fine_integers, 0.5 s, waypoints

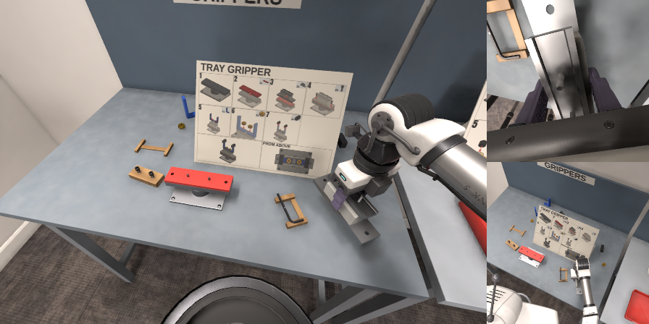R 507 -261 102, 0 0 -100, 28 -96 0, 50. Base. Camera 250 -6 527, 67 -5 -74, -7 -100 0
50666,-26054,10229,31070,4469,-58,4986,0,0,0

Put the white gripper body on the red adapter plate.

57757,-7805,13159,28644,12791,-75,3985,-4,-1,0
